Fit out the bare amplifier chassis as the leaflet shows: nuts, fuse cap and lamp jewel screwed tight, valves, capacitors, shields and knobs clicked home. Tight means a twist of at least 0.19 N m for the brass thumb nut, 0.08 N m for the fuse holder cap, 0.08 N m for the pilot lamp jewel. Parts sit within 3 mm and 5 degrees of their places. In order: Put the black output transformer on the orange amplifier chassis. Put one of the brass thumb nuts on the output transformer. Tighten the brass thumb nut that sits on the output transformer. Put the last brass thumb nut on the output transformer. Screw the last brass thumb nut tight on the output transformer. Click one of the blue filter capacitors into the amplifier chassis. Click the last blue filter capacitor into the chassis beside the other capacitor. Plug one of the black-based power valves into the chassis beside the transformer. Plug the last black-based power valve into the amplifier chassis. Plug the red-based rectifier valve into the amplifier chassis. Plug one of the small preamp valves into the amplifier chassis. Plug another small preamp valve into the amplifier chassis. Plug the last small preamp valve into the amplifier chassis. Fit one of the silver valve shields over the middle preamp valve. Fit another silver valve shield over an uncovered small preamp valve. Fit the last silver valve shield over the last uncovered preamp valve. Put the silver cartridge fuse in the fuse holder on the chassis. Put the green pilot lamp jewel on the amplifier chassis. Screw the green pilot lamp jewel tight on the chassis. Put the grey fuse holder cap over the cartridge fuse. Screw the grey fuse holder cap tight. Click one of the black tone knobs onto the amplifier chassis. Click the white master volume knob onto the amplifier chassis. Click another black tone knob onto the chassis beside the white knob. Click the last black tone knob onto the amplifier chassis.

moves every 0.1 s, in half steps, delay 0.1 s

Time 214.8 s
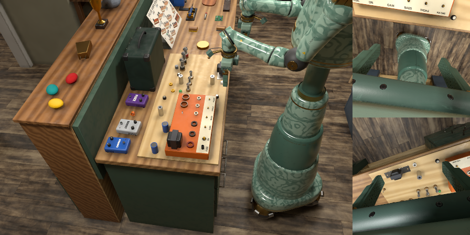C547 R577740597500600500472499404110e650691589 L546739526499600500529500596110e604686484

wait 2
L492500496501504502500
L480502492503508503500e476498472
L467504484504512505500e458494453
L456508471504516505500e445490439
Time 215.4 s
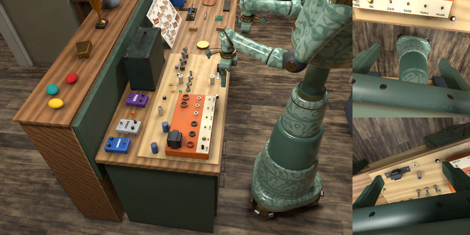C547 R577740598500600499472499404110e649690589 L543739525498600501532500595110e602686481

L450512454503516503500e438482424
L448512435503516501500e431472412
L447512413500512500500e429460400
L444510388499508498500e433448392
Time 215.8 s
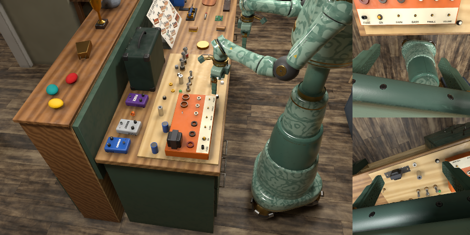C547 R577740598500600499472499404110e649690589 L532742514496600503543499590110e589682467

L445506367499500496500e439438392
L447500353498492494500e449430395
L454492349498488494500e462428403
L460486355499484496500e474432414
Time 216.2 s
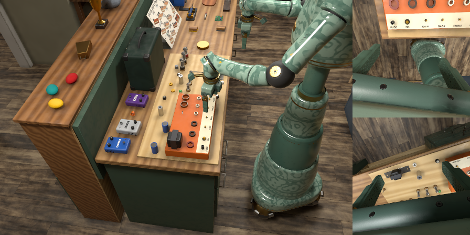C547 R577740597500600500472499404110e649690589 L521743486498600501542500591110e576670445

L469482373499482498500e486440429
L478482393500484500500e492450441
L486484424500488500500e497464461
L494490460500492500500
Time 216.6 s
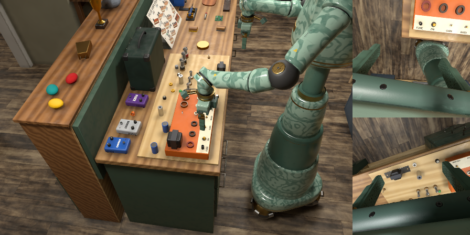C547 R577740597500600500472499404110e649691589 L515740461499600501531500595110e572657429

hold
L500500500
hold
hold
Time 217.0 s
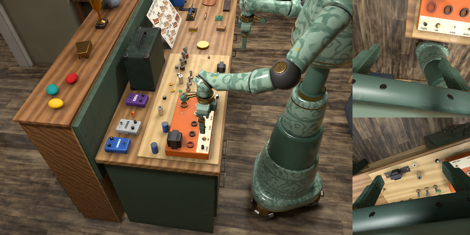C547 R577740597500600500472499404110e649690589 L514739458499600501529500596110e573655426

hold
R492500494498496501500
R475504483495490504500e484496520
R455512473491482505500e471490544
R447520474491476505500e458482561
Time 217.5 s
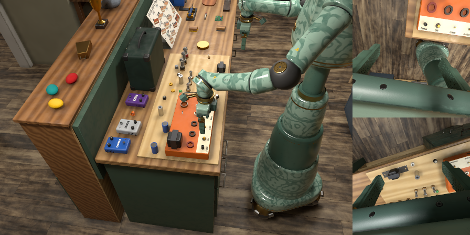C547 R575741596499600498476498403110e648690590 L515739458499600501529500596110e573655426

R447528482491476503500e449472573
R457536504492480501500e447462584
R469542538495486498500e447450590
R483542578499496496500e453442590
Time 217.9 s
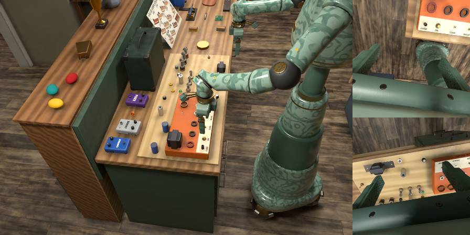C547 R564747592498600492492492401110e637685605 L514739458499600501529500596110e573655426

R492536611503506497500e462438585
R498526634508514497500e470440578
R501512637511518501500e480446564
R503502620510516503500e489456548
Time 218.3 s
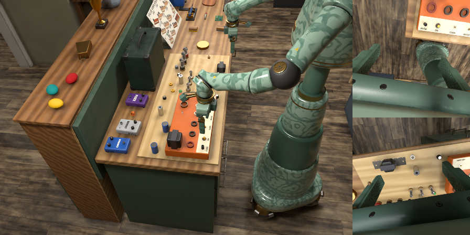C547 R561755613501600494489494401110e629672622 L514739458499600501529500596110e573655426

R503498583507512502500e494470532
R503498539e497486516
R499498511503502501500e500496506
R501498502e503498501
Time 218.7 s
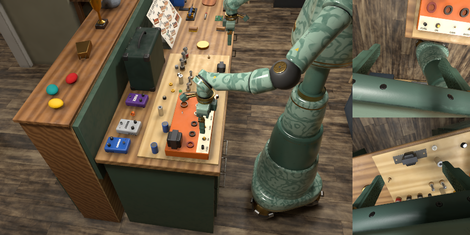C547 R562755631500600499481499402110e627666629 L515739458499600500529500596110e573655426

hold
hold
hold
L502498499
R499498498
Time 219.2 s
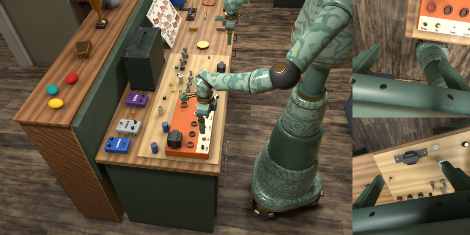C547 R562755631500600500481500402110e627666629 L514739458499600501529500596110e573655426

hold
Re504506505 Le497502499
hold
Re505510509 Le498508494
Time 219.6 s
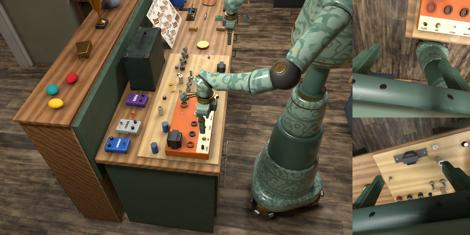C547 R562755631500600500481500402110e627666629 L515739458499600501529500596110e573655426

hold
Re506512511 Le499510492
Re506512513 Le499510492
Re509516514 Le499514492
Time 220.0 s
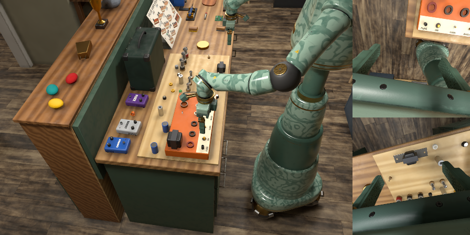C547 R562755631499600500481500402110e628668631 L514739458499600500529500596110e572656425

Re506516513 L500496500e499512492
Re506518513 Le499514490
Re507518514 L500498500e499516490
Re507518514 Le499518490
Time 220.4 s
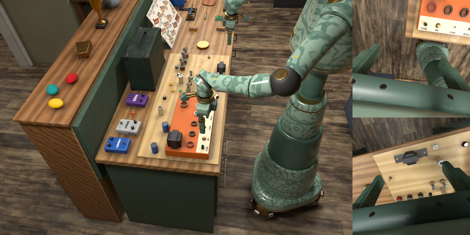C547 R562755631500600500481500402110e630671634 L514739458499600500529500596110e572659422

Re507520514 Le499518490
R500498500e507520514 Le497518491
Re505522515 Le497520491
Re505524515 Le499520490
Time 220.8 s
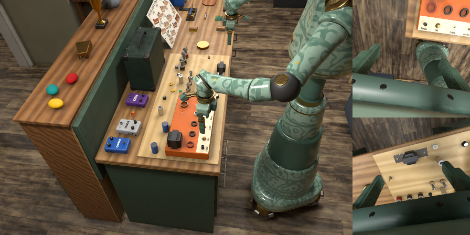C547 R562755631499600500481500402110e631676637 L514739458499600500529500596110e572663420

R502498499e505524515 Le499522490
Re505524515 Le497522491
Re503524516 Le497524491
Re503526514 Le497524491
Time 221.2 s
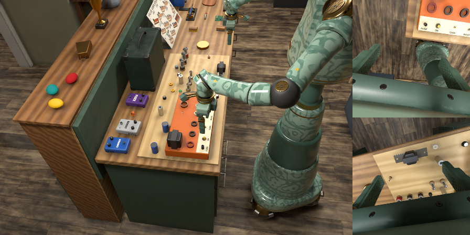C547 R562754631499600500481500402110e632681640 L514739458499600501529500596110e572668417

Re503526514 Le497524492
Re500524513 Le497524492
Re500524513 Le495524493
Re500524513 Le495524493
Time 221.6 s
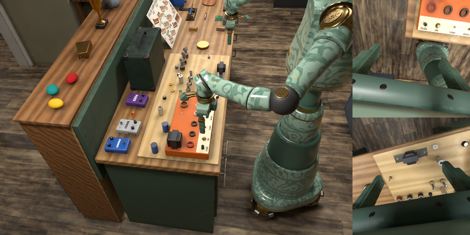C547 R562754631499600500481500402110e633686643 L514739458499600501529500596110e572673415

Re500524513 Le496526495
Re499526511 Le496526495
Re499524511 Le496524495
Re498522511 L500498500e494522496
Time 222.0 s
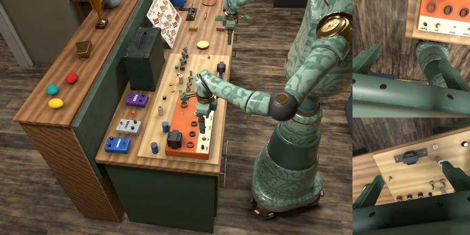C547 R562755631499600500481500402110e633691646 L514739458499600501529500596110e571678414

Re498524511 Le494524496
Re498524511 Le494526496
Re498524511 Le495528498
Re497524510 Le495526498
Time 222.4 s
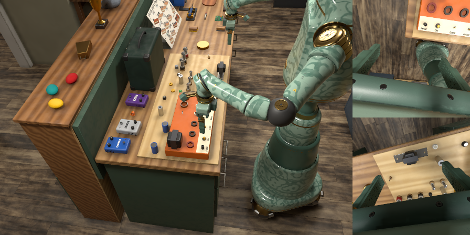C547 R562755631499600500481500402110e633696648 L514739458499600501529500596110e571683413

Re497524510 Le495524498
Re495522510 Le495524498
Re495522510 L502500499e493526498
Re495522510 Le493526498
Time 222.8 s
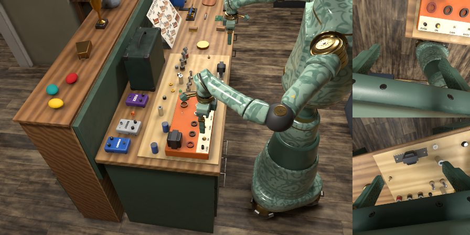C547 R562754631499600500480500402110e633701650 L514738458499600501529500596110e570688412

Re495522510 Le494526500
Re494522508 Le492526501
Re494522508 Le492524501
Re494522508 Le492526501
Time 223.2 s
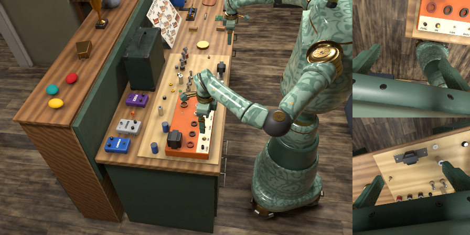C547 R562754631499600500481500402110e632706652 L514738458499600501529500596110e569694411

Re494520508 Le492526501
Re494518508 Le492522501
Re493520509 Le492522501
Re493522509 Le490524501
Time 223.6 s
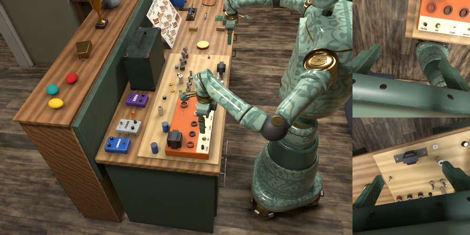C547 R562754631499600500481500402110e631710654 L514738458499600501529500596110e567699411

Re493522509 Le490526501
Re492520507 Le491524503
R500500500e494516506 Le492520503
Re493514505 L502500499e492516503
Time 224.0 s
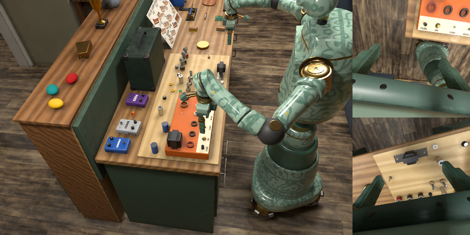C547 R562755631499600500480500402110e629714656 L514739458499600501529500596110e565704411

R502502499e495514504 L502502499e492516503
Re495512504 Le492514503
Re495510504 Le492512503
Re495510504 Le494510502
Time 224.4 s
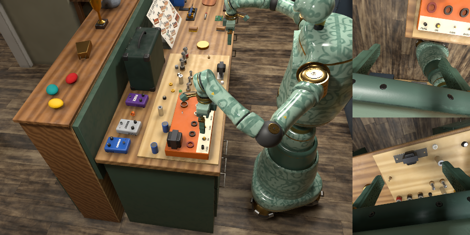C547 R562755631499600500481500402110e628717657 L515739458499600501529500596110e564708411

Re495508504 Le494510502
hold
Re496506501 Le496506501
R500500500 L500502500
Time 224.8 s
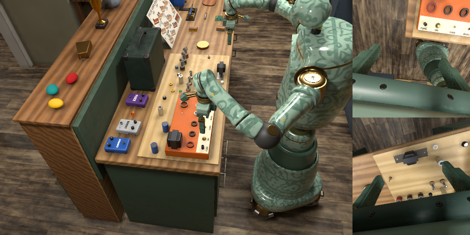C547 R562755631500600500480500402110e627719658 L514739458499600500529500596110e563710411

Re496508501 Le496508501
L500500500
hold
hold
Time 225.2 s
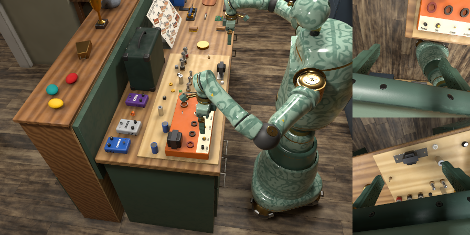C547 R562755631500600500481500402110e627720658 L514739458499600501529500596110e563711412

hold
hold
hold
R500504500e501498502 L500504500e498500501
R500516500e502496506 L500516500e499504498
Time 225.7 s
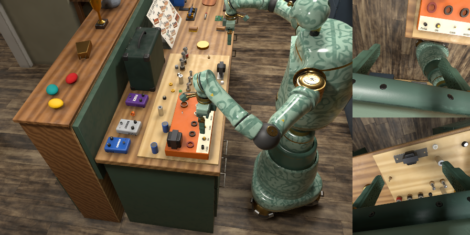C547 R562755631500600500481500402110e627720658 L514739458499600501529500596110e563711412

R500534500499500498500e503506508 L500532500499500498500e501514496
R500546500e503516508 L498546501e501524496
R500548500e503522508 L498548501e500530494
R500544500e501528508 L502546499e500534494
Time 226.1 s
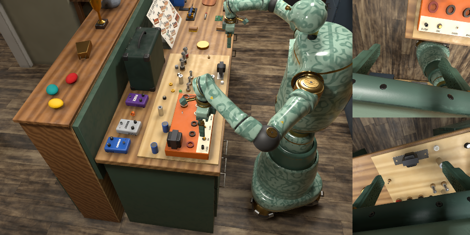C547 R562761631501600500481500402110e627721659 L514745458500600500529500596110e563713411

R500544500e501534508 L502544499e498540494
R500542500e500534506 L500540500e494538496
R502538499e500532506 L500536500e497536497
R502534499e500530506 L502534499e497534497
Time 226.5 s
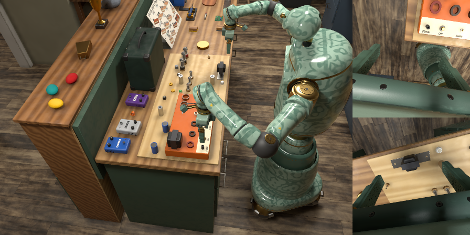C547 R561771631500600500481500402110e627727661 L514755458500600500529500596110e563721410

R503532501e500530506 L502534499e497534497
R502532499e500528506 L502532499e497532497
R502528499e500526506 L502528499e497530497
R502516499e498522507 L504516499e497528497
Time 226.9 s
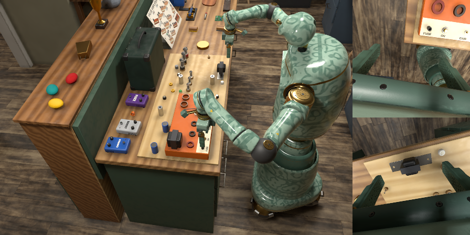C547 R562778631500600500481500402110e627734662 L514762458500600500529500596110e562728409

R502504499
R502498499501500502500
hold
hold
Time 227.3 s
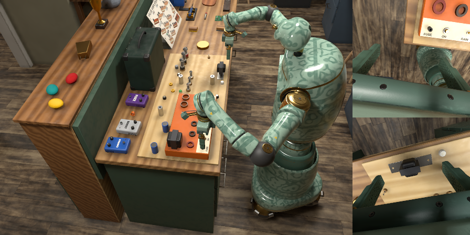C547 R562780631500600500481500402110e627736663 L514764458500600500529500596110e562732409

hold
E494494
E478475
E458452
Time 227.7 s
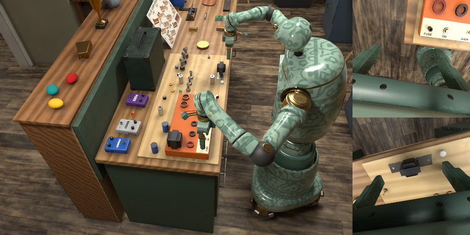C547 R562780631499600500481500402110e627736663 L514764458500600500529500596110e562732409

E449441
R500500500 E458451
hold
hold
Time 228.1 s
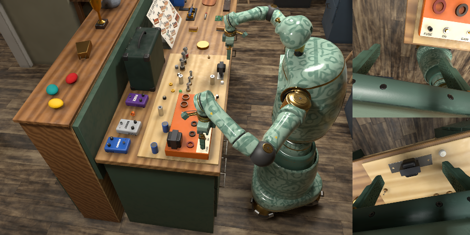C547 R562780631499600500481500402110e627736663 L514764458500600500529500596110e562732409

hold
hold
hold
hold
R485526509499500498478
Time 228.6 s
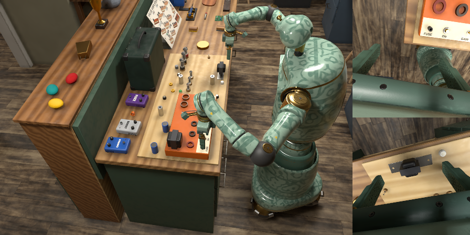C547 R562780631500600500481500402110e627736663 L514764458500600500529500596110e562732409

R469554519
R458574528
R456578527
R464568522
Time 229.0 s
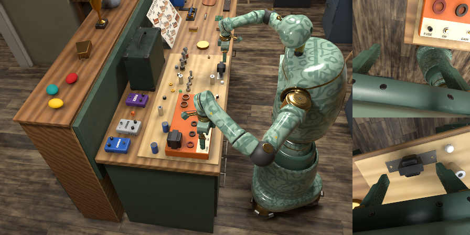C547 R555792635501600499481499402088e623741662 L514764458500600500529500596110e562732409

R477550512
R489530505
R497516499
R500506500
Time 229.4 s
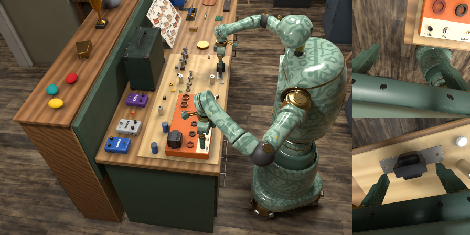C547 R551802637501600499481499402088e620746661 L514764458500600500529500596110e562732409

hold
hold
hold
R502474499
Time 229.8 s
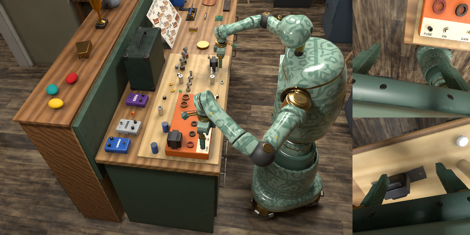C547 R551802637500600499481499402088e620747661 L514764458500600500529500596110e562732409

R505452497
R510448494
R520462490
R541480482
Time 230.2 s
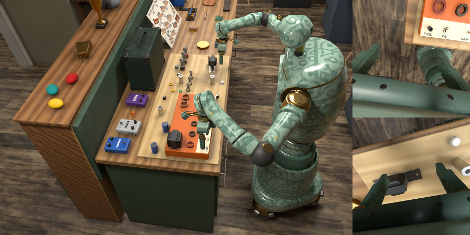C547 R552794637500600500481500402088e621743661 L514764458500600500529500596110e562732409

R564496475500498500500
R574516471
R570532473 L502498499499500503500
R550542481
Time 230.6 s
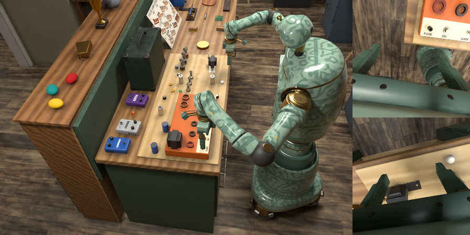C547 R565795631499600500482500402088e629742663 L515764458500600500529500596110e562732409

R524538490 L500500500500500500500
R509526495
R503516498
L503498501
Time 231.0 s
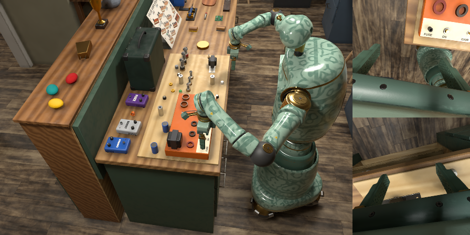C547 R569802629500600500482500402088e634744664 L514764458499600500529500596110e562732409

R500502500
hold
hold
R502476499
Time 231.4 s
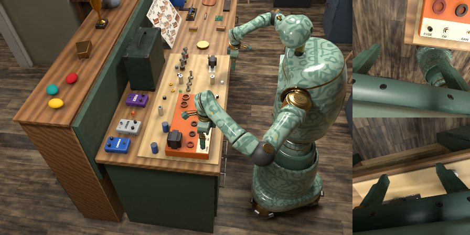C547 R569802629500600500481500402088e634745664 L514764458499600500529500596110e562732409

R502456496
R509452485
R519464470
R533478447
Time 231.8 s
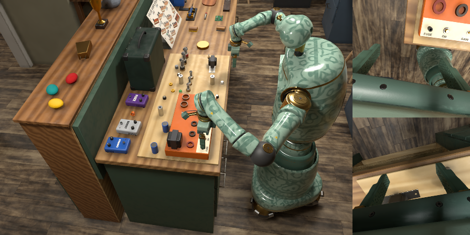C547 R571794627500600500481500402088e634742664 L514764458499600500529500596110e562732409

R545492428
R550514425498498501500
R543534433
R529540456
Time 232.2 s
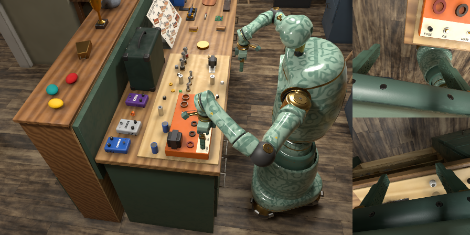C547 R580795613499600500482499402088e633741664 L515764458499600500529500596110e562732409

R514536477
R506524491
R502514496
R500506500500500500500
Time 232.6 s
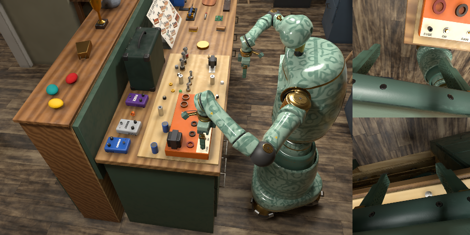C547 R583801609499600499482499402088e631745664 L514764458499600500529500596110e562732409

R500502500
hold
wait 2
R485472498
R465446496
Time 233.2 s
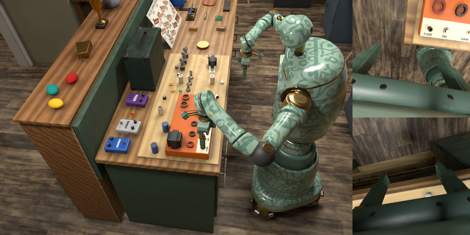C547 R582802608499600499482499402088e631745663 L515764458499600500529500596110e562732409

R430444494
R404464496
R391498499
R400528501
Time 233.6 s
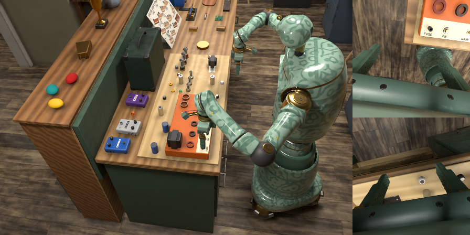C547 R569792608500600499482499402088e619741661 L515764458499600500529500596110e562732409

R433542501
R466542502501500502500
R487532501
R496518500
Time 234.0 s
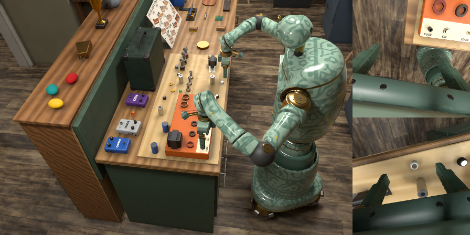C547 R554799608500600499482499402088e609746656 L514764458499600500529500596110e562732409

hold
R502500499
R502500499
hold
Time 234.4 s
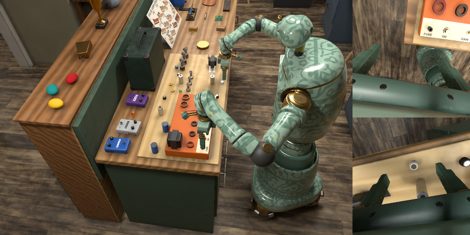C547 R553802608500600499482499402088e608747656 L514764458499600500529500596110e562732409

R500498504
R493488530
R481478561500498500500
R472468592500496500500
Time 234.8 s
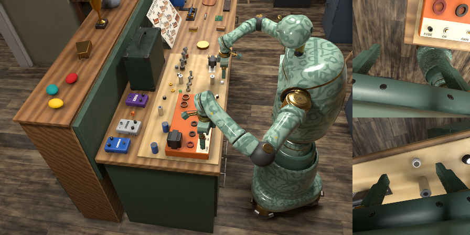C547 R552800612500600499482499402088e609747656 L514764458499600500529500596110e562732409

R469462613500496500500
R470464622500496500500
R470474622502496499500
R466500617503494501500
